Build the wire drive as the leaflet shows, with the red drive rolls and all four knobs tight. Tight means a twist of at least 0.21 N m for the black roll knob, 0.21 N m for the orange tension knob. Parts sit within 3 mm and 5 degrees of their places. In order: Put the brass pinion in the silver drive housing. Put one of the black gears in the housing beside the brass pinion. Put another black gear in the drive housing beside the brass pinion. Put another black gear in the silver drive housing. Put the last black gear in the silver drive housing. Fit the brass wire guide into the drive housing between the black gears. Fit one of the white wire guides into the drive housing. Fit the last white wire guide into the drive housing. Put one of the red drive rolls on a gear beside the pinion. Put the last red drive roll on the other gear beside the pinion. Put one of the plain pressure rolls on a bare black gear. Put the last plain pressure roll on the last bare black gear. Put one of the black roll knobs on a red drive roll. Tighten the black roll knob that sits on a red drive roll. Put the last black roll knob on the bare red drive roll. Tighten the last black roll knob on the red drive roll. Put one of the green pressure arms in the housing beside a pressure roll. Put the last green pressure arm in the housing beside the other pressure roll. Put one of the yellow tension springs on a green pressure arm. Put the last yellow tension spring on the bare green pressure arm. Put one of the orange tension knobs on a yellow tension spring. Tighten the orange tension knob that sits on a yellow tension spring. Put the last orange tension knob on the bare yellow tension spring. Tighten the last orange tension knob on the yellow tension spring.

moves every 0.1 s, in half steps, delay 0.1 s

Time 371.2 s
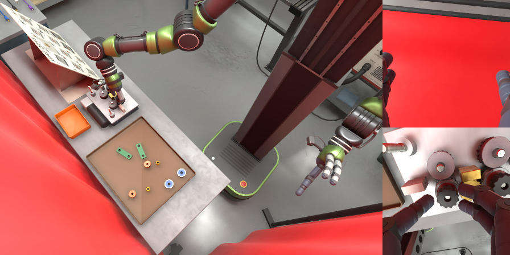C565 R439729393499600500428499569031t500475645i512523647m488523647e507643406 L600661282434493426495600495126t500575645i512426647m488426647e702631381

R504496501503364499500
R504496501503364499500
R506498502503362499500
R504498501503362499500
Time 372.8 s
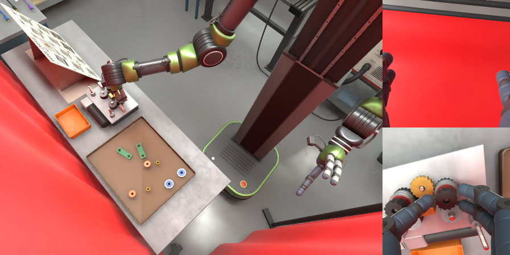C565 R439729393501600500563500422031t500475645i512523647m488523647e532657399 L600661282434493426495600495126t500575645i512426647m488426647e702631381

R502500501499498502500
hold
hold
hold
hold
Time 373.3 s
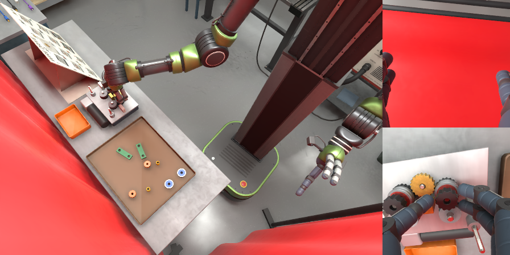C565 R439729393500600500564500423031t500475645i512523647m488523647e533657399 L600661282434493426495600495126t500575645i512426647m488426647e702631381

R503498499
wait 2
Rt500505500i500494500m500495500
hold
Rt500505500m500494500
Rt500502500i500494500m500494500
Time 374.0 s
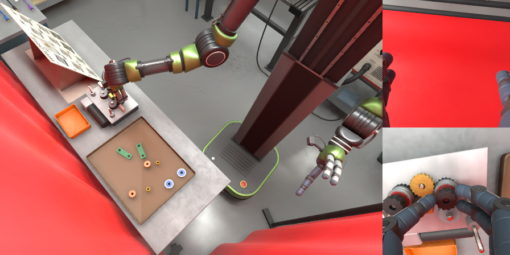C565 R439729393500600500564500423022t500479646i512518647m488519647e533657399 L600661282434493426495600495126t500575645i512426647m488426647e702631381

Rt500499500i500494500m500494500
Rt500499500i500494500m500499500
Rt500505498i500496498m500495498
R502498501t500517494i500490495m500488495
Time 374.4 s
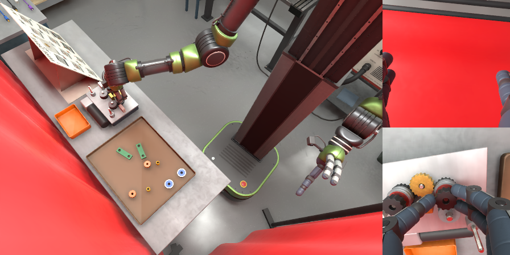C565 R439729393500600500564500423021t500478646i512514647m488517647e533657399 L600661282434493426495600495126t500575645i512426647m488426647e702631381

Rt500522491i500486493m500484493
hold
R502496501500518500500t500519492i500487495
R503496499500552500500
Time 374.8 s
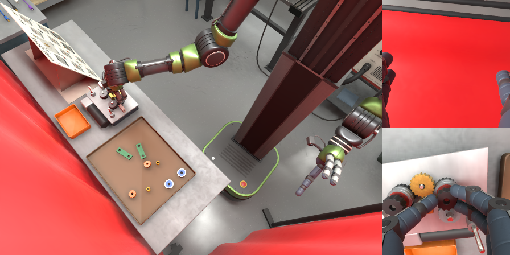C565 R439729393500600500563500422016t500481645i512513646m488516647e533657399 L600661282434493426495600495126t500575645i512426647m488426647e702631381

R504496499500590500500
R504498499500618500500
R504496499500632500500t500520491i500486494m500483493
R504496501501638498500t500519493i500487495m500484494
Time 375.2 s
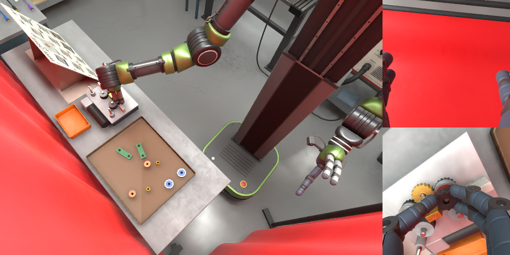C565 R439729393499600499506499400016t500481645i512513646m488516646e522652396 L600661282434493426495600495126t500575645i512426647m488426647e702631381

R504496501501638498500t500520492
R504496501501640498500t500518493
R506496500501640498500t500520491i500485493m500482492
R506496500501640498500t500518493i500487495m500484494
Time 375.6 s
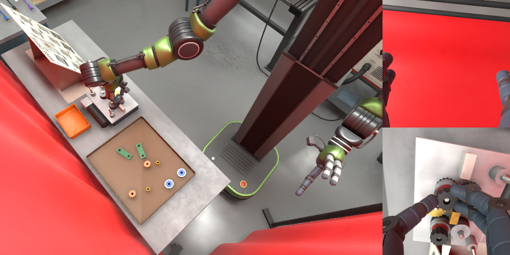C565 R439730393499600500430499428016t500482645i512513646m488516647e507642396 L600661282434493426495600495126t500575645i512426647m488426647e702631381

R506496500501640498500t500520491i500485493m500482492
R506496500498640499500t500519492i500486494m500482493
R506496500498640499500t500521491i500483493m500480492
R506496500498640499500t500523489i500481491m500478490
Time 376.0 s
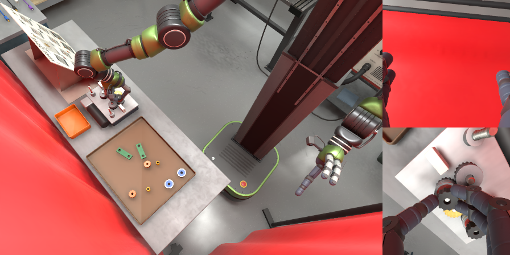C565 R439730393499600501400499504016t500482644i512514646m488517647e501637401 L600661282434493426495600495126t500575645i512426647m488426647e702630381

R506496500498634499500t500524489i500480491m500477490
R506496500498626499500
R506496500497610501500
R506496500497596501500
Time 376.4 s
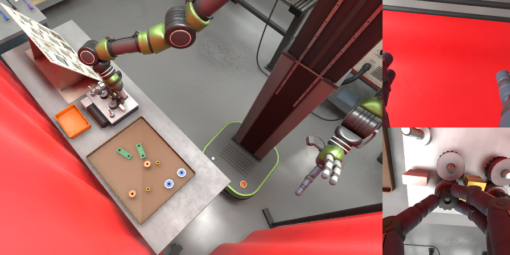C565 R439730392500600501430500571016t500483644i512514646m488517647e508644406 L600661283434493426495600495126t500575645i512426647m488426647e702630381

R508496501499584502500
R508496501500580500500
R508496501500576500500
R509496499499574502500
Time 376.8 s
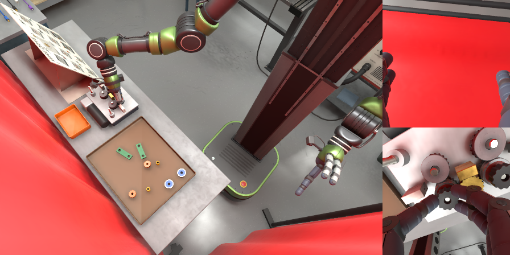C565 R439730393501600501471500596016t500483644i512514646m488516647e517650408 L600661283434493426495600495126t500575645i512426647m488426647e702630381

R509496499499558502500
R509496499499536502500
hold
hold
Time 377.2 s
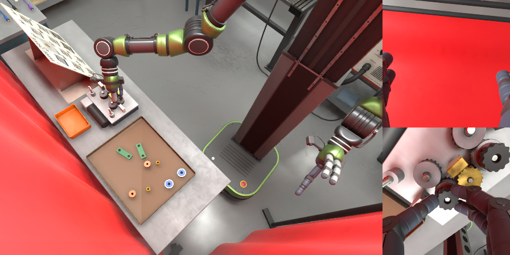C565 R439730393500600500497500600016t500483644i512514646m488516647e522653408 L600661283434493426495600495126t500575645i512426647m488426647e702630381

hold
R509496499499518502500
R509496499499534502500
R509496499499548502500
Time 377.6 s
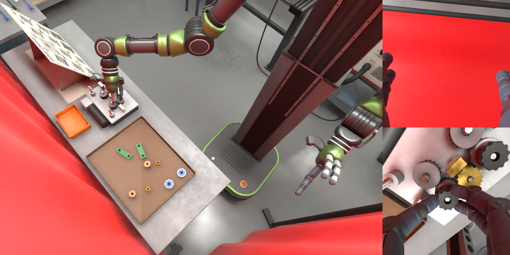C565 R438730393500600500505500600016t500483644i512514646m488517647e524654408 L600661283434493426495600495126t500575645i512426647m488426647e702630381

R509496499500554500500
R509496499500554500500
R509496499500548500500
R509496499499534502500
